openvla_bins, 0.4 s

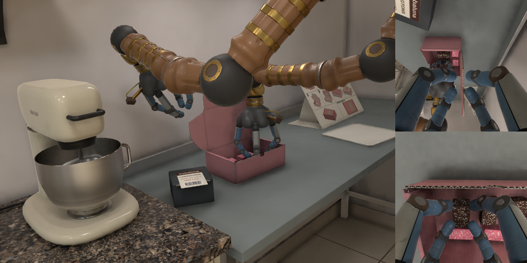R 215 79 1276, 9 96 27, -98 5 18, 45, tips 0 -33 178, 33 1 178, 1 32 177, -30 -1 177. L -57 -77 1158, 53 65 54, -85 40 35, 32, tips 0 26 179, 25 0 179, 0 -26 179, -25 0 179. Base. Camera 1351, -8 -96 -27

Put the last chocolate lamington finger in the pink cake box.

129 143 131 128 128 128 55 128 128 128 128 128 128 127 128 128 127 130 129 128 128 128 128 128 128 41 128 128 128 128 128 128 128 128 128 128 128 128 128 128 128
